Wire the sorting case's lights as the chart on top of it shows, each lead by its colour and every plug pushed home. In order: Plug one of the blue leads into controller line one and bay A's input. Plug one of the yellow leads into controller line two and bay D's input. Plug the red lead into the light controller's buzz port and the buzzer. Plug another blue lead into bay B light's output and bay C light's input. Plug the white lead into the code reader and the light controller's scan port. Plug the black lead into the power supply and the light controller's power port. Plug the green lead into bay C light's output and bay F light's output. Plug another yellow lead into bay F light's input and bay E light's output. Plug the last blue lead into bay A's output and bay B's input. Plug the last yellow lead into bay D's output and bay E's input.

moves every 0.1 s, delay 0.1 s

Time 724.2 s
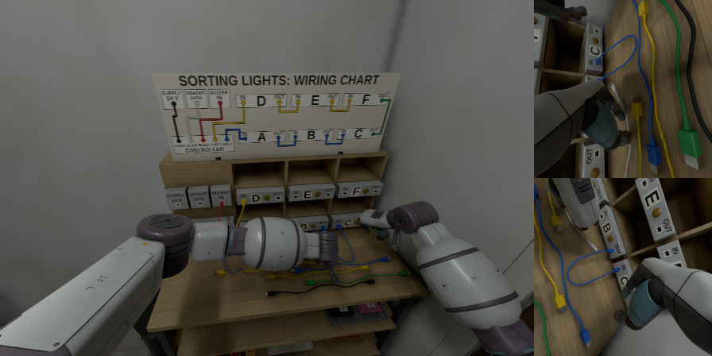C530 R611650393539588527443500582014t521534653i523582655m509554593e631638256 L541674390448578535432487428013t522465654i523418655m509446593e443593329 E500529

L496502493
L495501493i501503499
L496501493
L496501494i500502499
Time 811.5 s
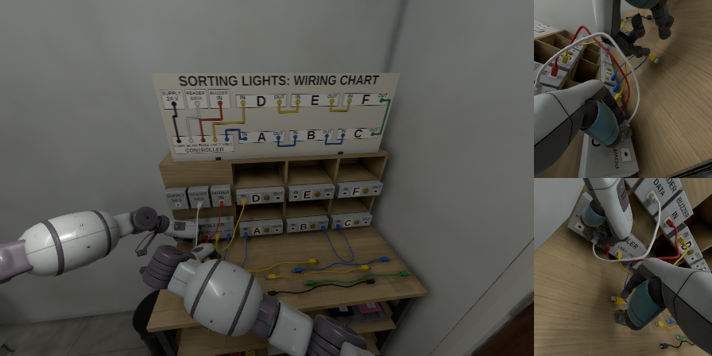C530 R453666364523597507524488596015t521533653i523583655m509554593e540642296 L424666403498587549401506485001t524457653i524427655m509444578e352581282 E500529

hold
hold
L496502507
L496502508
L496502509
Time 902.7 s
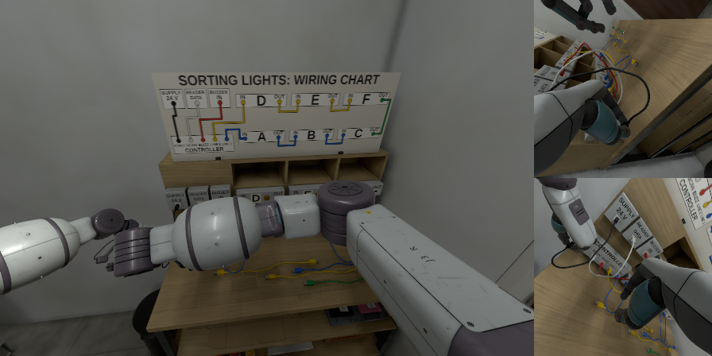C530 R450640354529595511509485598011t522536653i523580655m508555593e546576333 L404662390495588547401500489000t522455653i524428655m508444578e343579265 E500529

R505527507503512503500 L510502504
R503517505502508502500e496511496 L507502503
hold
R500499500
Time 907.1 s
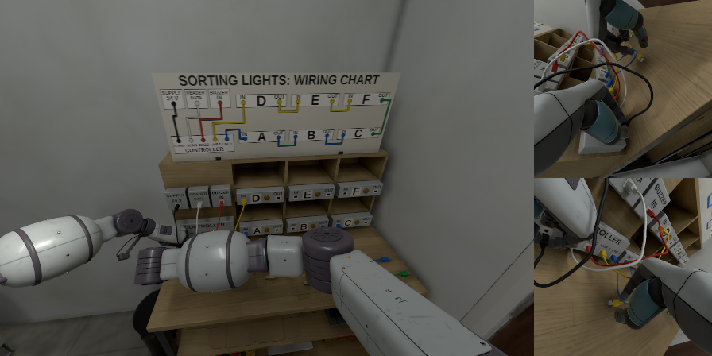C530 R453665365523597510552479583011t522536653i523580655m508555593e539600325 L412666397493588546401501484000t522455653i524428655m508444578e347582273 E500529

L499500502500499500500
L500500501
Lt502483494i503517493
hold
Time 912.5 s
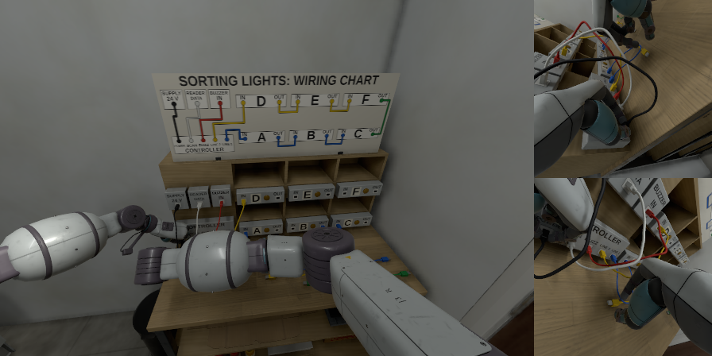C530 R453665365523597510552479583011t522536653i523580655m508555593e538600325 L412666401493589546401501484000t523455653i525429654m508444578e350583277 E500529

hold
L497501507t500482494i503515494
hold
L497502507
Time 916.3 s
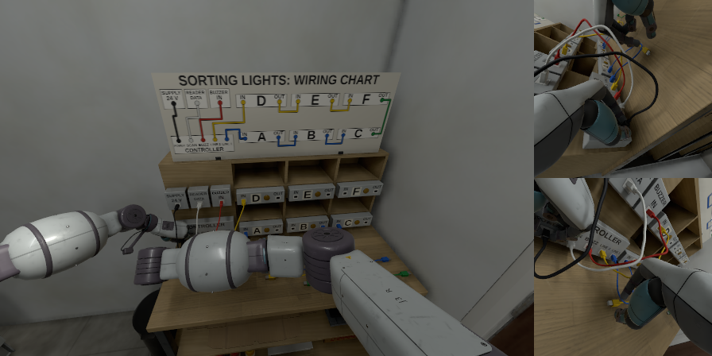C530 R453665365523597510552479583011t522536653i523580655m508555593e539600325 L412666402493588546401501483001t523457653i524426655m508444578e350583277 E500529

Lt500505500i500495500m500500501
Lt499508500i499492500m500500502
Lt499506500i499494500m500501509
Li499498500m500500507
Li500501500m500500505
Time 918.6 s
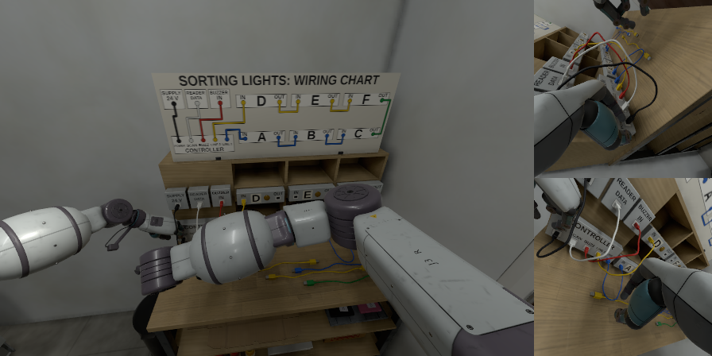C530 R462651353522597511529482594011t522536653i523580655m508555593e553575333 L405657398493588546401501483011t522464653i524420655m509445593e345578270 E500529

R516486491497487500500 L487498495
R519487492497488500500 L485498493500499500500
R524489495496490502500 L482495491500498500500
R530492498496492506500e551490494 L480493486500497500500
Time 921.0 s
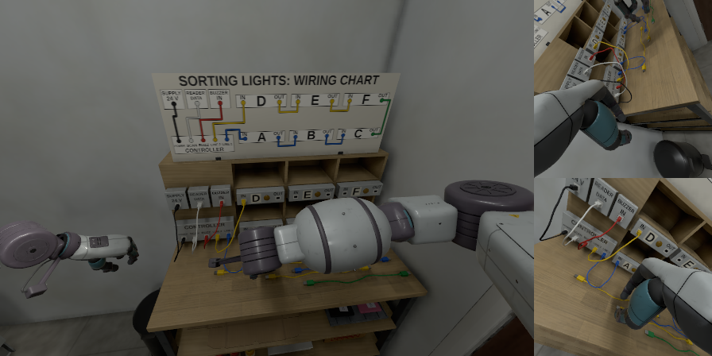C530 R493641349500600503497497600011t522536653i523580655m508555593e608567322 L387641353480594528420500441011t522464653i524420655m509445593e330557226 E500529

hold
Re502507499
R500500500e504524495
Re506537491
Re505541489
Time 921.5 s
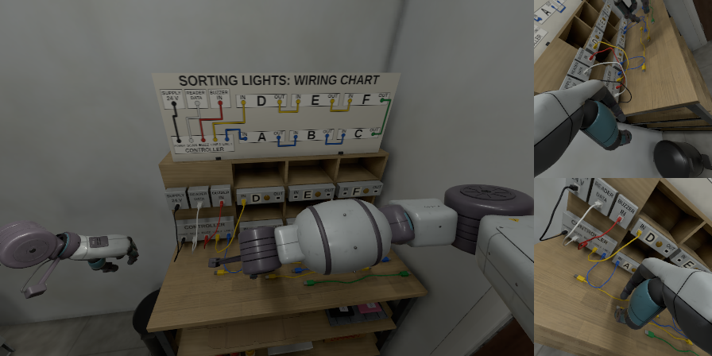C530 R493641349500600503497497600011t522536653i523580655m508555593e609576320 L387641353480594528419500441011t522464653i524420655m509445593e330557226 E500529

Re503541488
Re501542487
Re499541486
Re498541486
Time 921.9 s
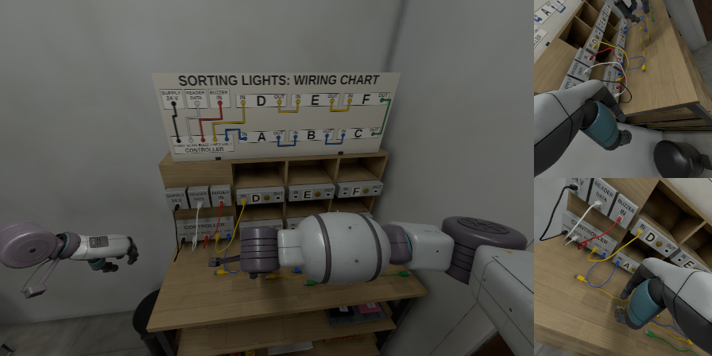C530 R493641349500600503497497600011t522536653i523580655m508555593e610593315 L387641353480594528419500441011t522464653i524420655m509445593e330557226 E500529

Re496540485
Re494540484
Re492538483
Re490538483
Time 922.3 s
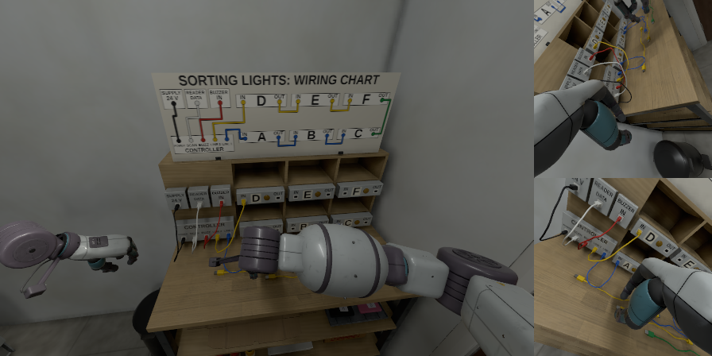C530 R493641349500600503497497600011t522536653i523580655m508555593e607609308 L387641353480594528419500441011t522464653i524420655m509445593e330557226 E500529

Re489538482
Re487537481
Re485536480
Re483535480
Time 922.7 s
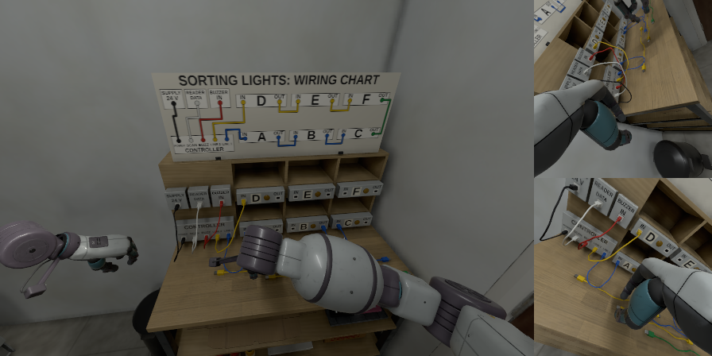C530 R493641349500600503497497600011t522536653i523580655m508555593e602625300 L387641353480594528419500441011t522464653i524420655m509445593e330557226 E500529

Re481535479
Re480533479
Re478531478
Re476530477
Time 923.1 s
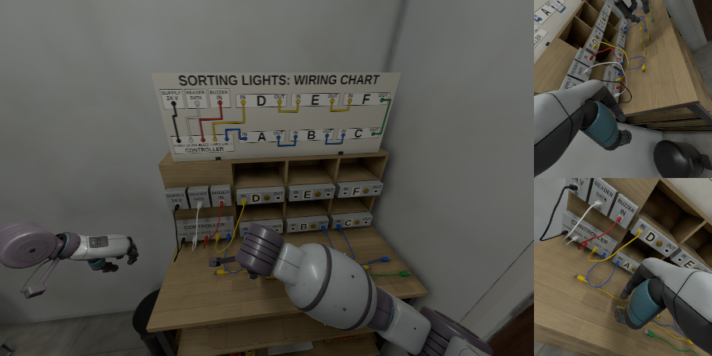C530 R493641349500600503497497600011t522536653i523580655m508555593e593639291 L387641353480594528419500441011t522464653i524420655m509445593e330557226 E500529

Re475529477
Re473528477
Re471527476
Re470524476
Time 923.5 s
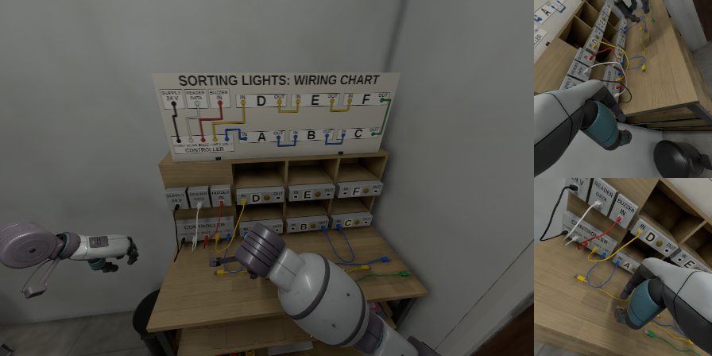C530 R493641349499600503497497600011t522536653i523580655m508555593e582651281 L387641353480594528419500441011t522464653i524420655m509445593e330557226 E500529

Re468522476
Re467521475
Re465519475
Re464517475
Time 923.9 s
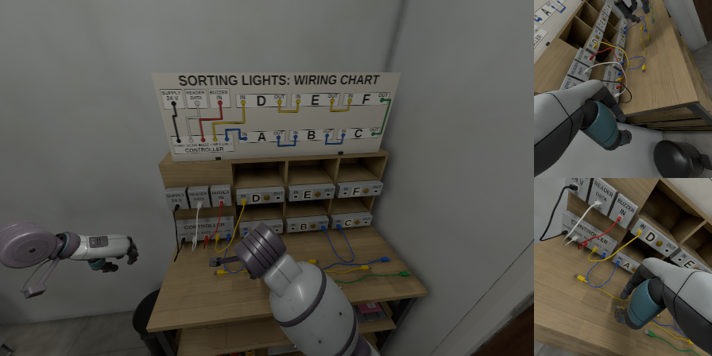C530 R493641349499600503497497600011t522536653i523580655m508555593e571658273 L387641353480594528419500441011t522464653i524420655m509445593e330557226 E500529

Re463515475
Re462513475
Re461510475
Re468507480
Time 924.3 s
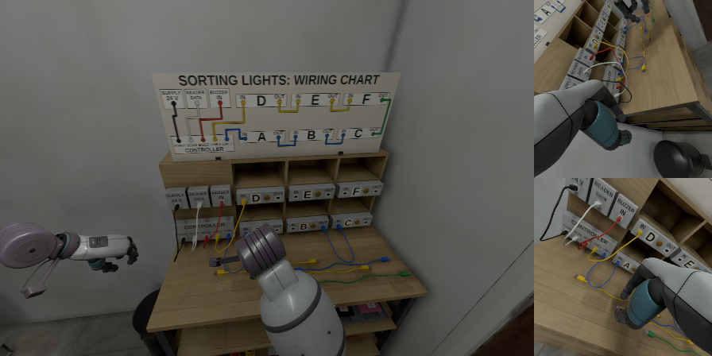C530 R493641349499600503497497600011t522536653i523580655m508555593e555664263 L387641353480594528419500441011t522464653i524420655m509445593e330557226 E500529

hold
hold
hold
hold
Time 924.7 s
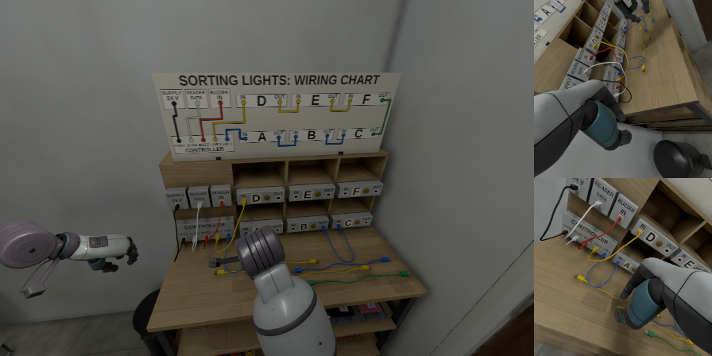C530 R493641349500600503497497600011t522536653i523580655m508555593e547666258 L387641353480594528419500441011t522464653i524420655m509445593e330557226 E500529

R500500500
Rt500497501i500503500
R501500501500501501500t500496501i500504500e505499503
R503500501e511498506 L502500499499499500500
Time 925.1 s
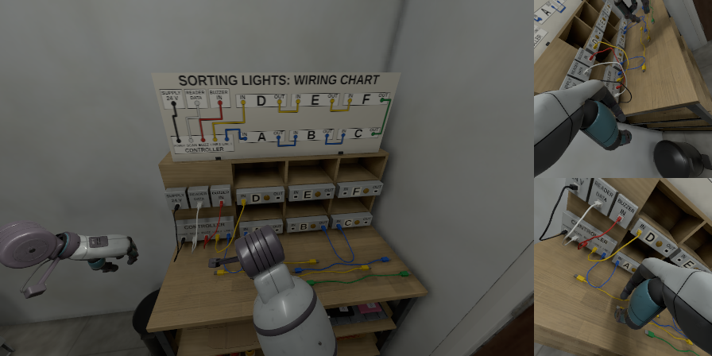C530 R493641349500600503497497600013t522534653i523581655m508555593e548666258 L387641353480594528419500441011t522464653i524420655m509445593e330557226 E500529

R506500501500502501500t500498500e514498506 L503499499
R508500501500504501500e512499504 L505499499500498500500
R510500501500505501500 L505498498500497500500
R513500502500506501500 L506499497500497499500
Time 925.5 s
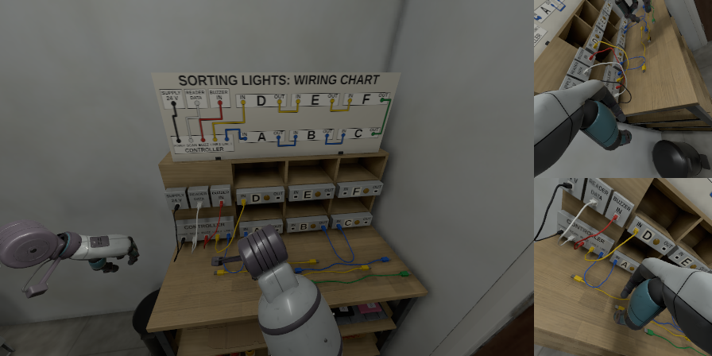C530 R495641349499600504502496600017t521532653i523584655m508555593e553665259 L388641352479594527421500439011t522464653i524420655m509445593e330557226 E500529

R516500503500507501500 L508498497500497499500
R519501503500509502500 L510498496499497499500
R522501503501510502500 L511498496499496499500
R525500504501511502500 L512498496499495499500
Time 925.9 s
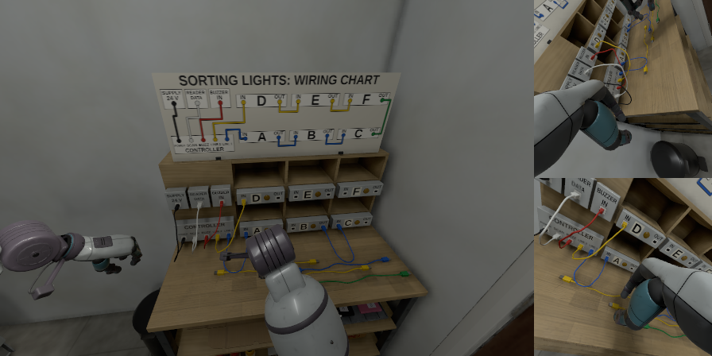C530 R503641350496600504513497599017t521532653i523584655m508555593e554666257 L392640351479595525424500435011t522464653i524420655m509445593e330557226 E500529

R526499505500512502500 L513497496499495499500
R527499506500513503500 L515497496499494499500
R529500506501514503500e505501496 L515497495499494499500
R532501506501514503500 L516498494499494499500
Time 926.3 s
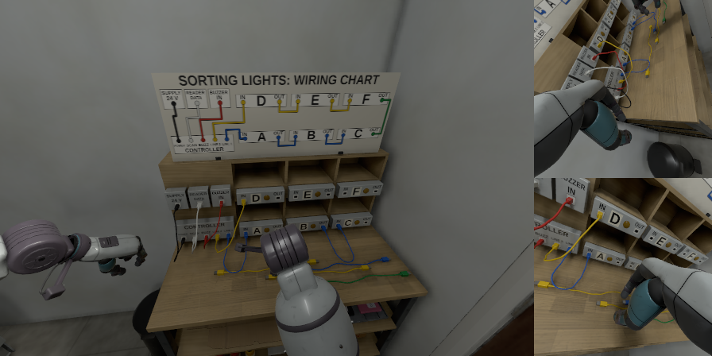C530 R514641353493600506531497595017t521532653i523584655m508555593e555667255 L398639349478595522430501429011t522464653i524420655m509445593e330558228 E500529

R533500507501515503500 L516496494499493499500
R532499507500515503500 L516497493499493499500
R531499506500515502500 L515496494499494499500
R531501506501515502500 L515497495499494499500
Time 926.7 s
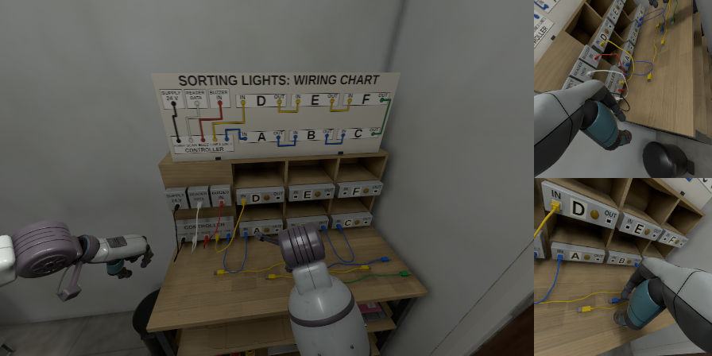C530 R528641356489599508551499586017t521532653i523584655m508555593e555667254 L404637346478596519437501422011t522464653i524420655m509445593e330559230 E500529

R533502506501515502500e504500499 L515497495499493499500
R532501506501515502500 L516497495499493499500
R529500505502515502500 L517497497499494499500
R526502504502515501500 L516499498499495499500
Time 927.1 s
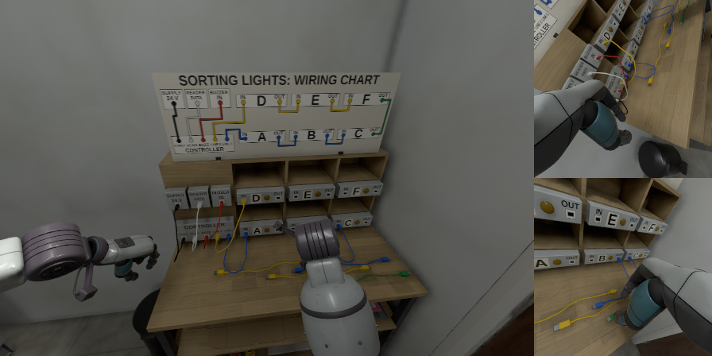C530 R540641358487599512567500575017t521532653i523584655m508555593e556668254 L410636344478596515444500417011t522464653i524420655m509445593e331560232 E500529

R524503503503515500500 L514499500499494499500e502502514
R522503503503515500500 L515499501499494499500
R522503503503515500500 L515498501500494499500
R522503504503514500500e501500499 L515499500500495499500
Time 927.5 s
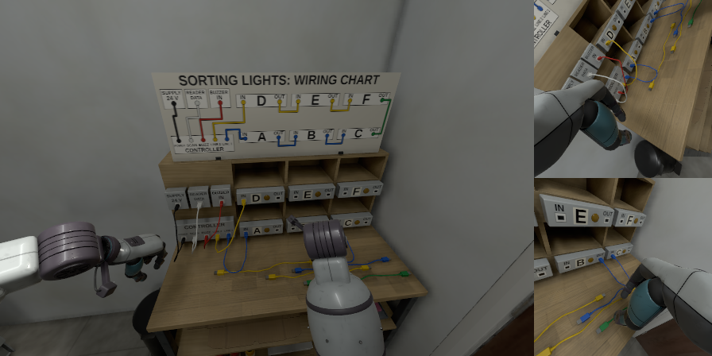C530 R551642360489598519583499556017t521532653i523584655m508555593e555668252 L417635343479597512452500412011t522464653i524420655m509445593e332562239 E500529

R521502503504514500500 L515498501500495499500
R522502503504515500500 L515499501499494499500
R522503503503515500500 L515500501499494499500
R522503503503515500500 L515499501500494499500
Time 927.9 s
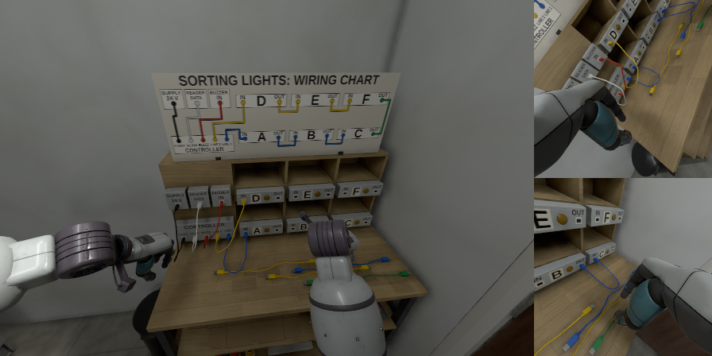C530 R561643361493596526593497537017t521532653i523584655m508555593e554668252 L424635344479597509460500408011t522464653i524420655m509445593e334565246 E500529

R522502504503515500500e499499504 L515499502500495499500
R521503504503515501500 L515499501500495499500
R522502504503515501500 L516499501500494499500
R522502503503515500500 L516499501499494499500
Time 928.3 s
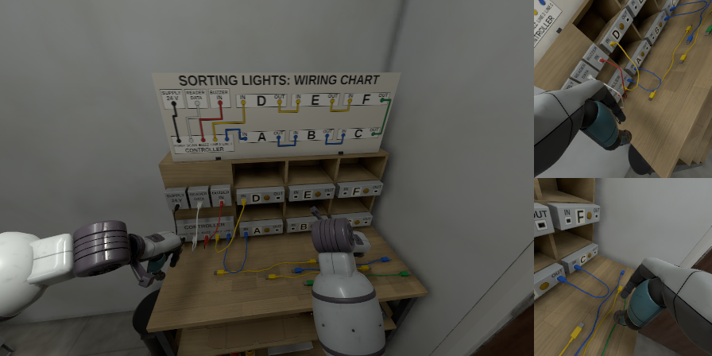C530 R571644363497595531599498515017t521532653i523584655m508555593e552667254 L430634344480598508468501405011t522464653i524420655m509445593e336568253 E500529

R521502503503515500500 L515499501499495499500
R521502503503515500500e503498507 L514499501500495499500
R521503503503515500500e510498507 L514499500500494500500
R522504502503515500500 L515499500499494500500
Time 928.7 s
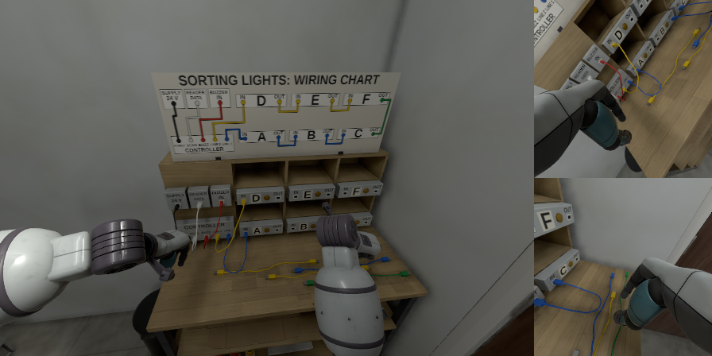C530 R580645364504593535600498493017t521532653i523584655m508555593e553666257 L436634344482598506476501403011t522464653i524420655m509445593e339572260 E500529

R522503503503515500500 L515498501499494499500
R520502503503515500500 L513499501500495499500
R519503503503515500500e499496510 L510499501500496499500
R517504503503515499500 L507500501500497500500
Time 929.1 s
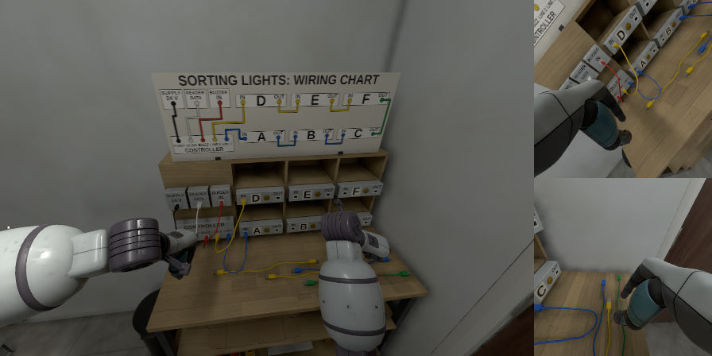C530 R589646365512592538596500471017t521532653i523584655m508555593e552665261 L442633344483598503483500401011t522464653i524420655m509445593e343575267 E500529

R517504502502515498500e503496509
R516504502502515498500e507496509
R516505502502515498500 L500500500
R516506502502515498500
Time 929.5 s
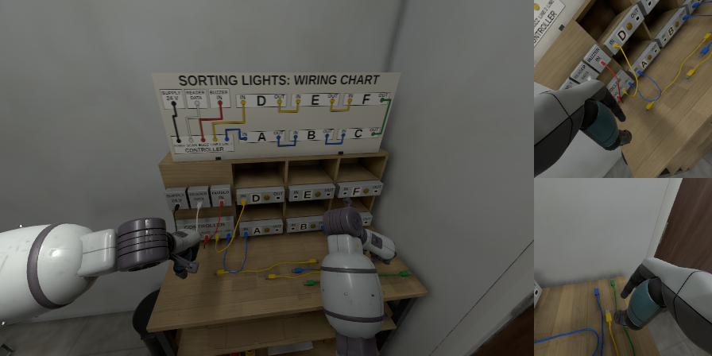C530 R597648366522590538587499451017t521532653i523584655m508555593e554663265 L444633344482598503486500401011t522464653i524420655m509445593e343575268 E500529

R515506503502514498500e490495511
R515506502502514498500
R515507501502515498500e488494512
R517506501502515497500
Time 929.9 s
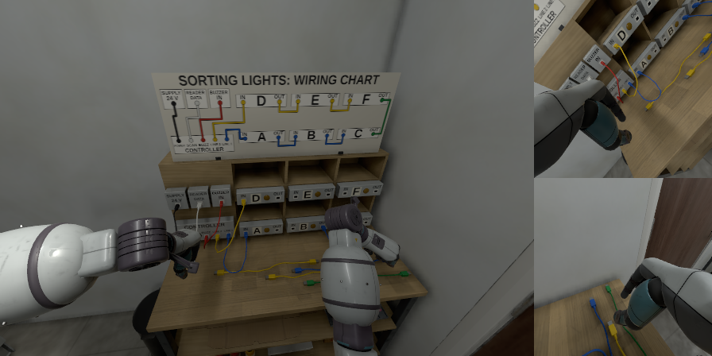C530 R604651367532588535575499434017t521532653i523584655m508555593e550661270 L444633344482598503485500401011t522464653i524420655m509445593e344575268 E500529

R516506502502514497500e491492514
R515505503502513498500
R513504503502512498500e492491514
R512504501501511498500
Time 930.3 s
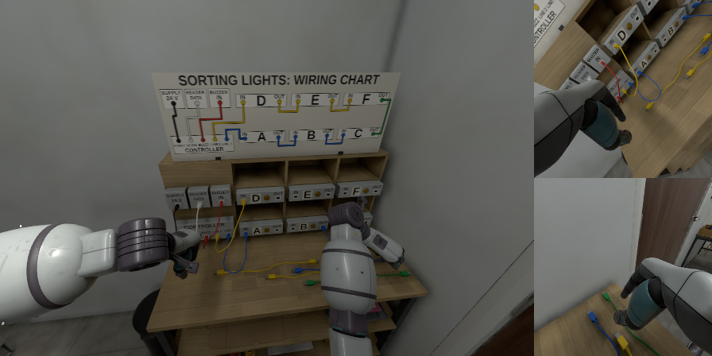C530 R611653368541586530560499420017t521532653i523584655m508555593e547657275 L444633344482598503485500401011t522464653i524420655m509445593e344575268 E500529

R510504501501510499500e495492512
R510503501501508499500
R507502502501507499500e495494509
R506502501501506499500
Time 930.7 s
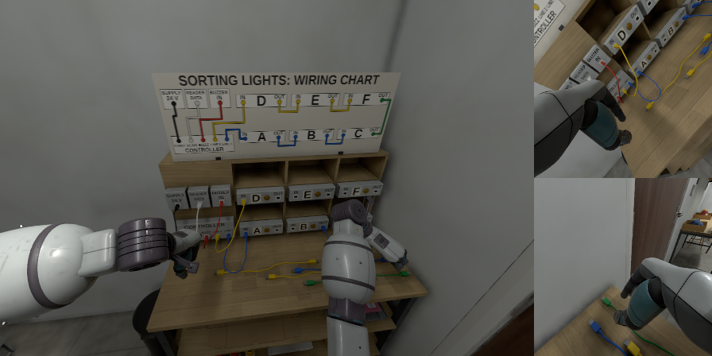C530 R616654368547585525548499412017t521532653i523584655m508555593e545654280 L444633344482598503485500401011t522464653i524420655m509445593e344575268 E500529

R504502501501505499500
R504501501
R502500501500501500500
R501500500
